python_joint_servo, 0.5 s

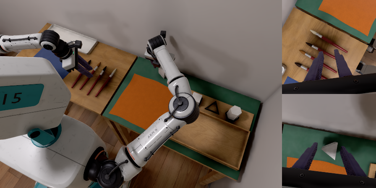R joints 110 31 -111 77 -81 74 -134, 610 -195 59, 25 0 -97, -2 -100 0, 69. L joints 113 47 -91 116 107 -79 14, 419 112 126, 17 -26 -95, -84 -54 0, 32. Torso joints 198. Base. Camera 30 -412 959, 39 25 -88, 41 -91 -8
right.servo_j([1.928, 0.534, -1.934, 1.352, -1.416, 1.290, -2.340])
right.gripper.move(0.069)
left.servo_j([1.969, 0.816, -1.594, 2.031, 1.861, -1.382, 0.242])
left.gripper.move(0.032)
torso.move(0.198)
base.move(0.000, 0.000, 0.000)

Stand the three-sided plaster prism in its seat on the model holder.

right.servo_j([1.914, 0.533, -1.974, 1.368, -1.420, 1.235, -2.332])
left.servo_j([1.970, 0.816, -1.593, 2.030, 1.862, -1.383, 0.241])
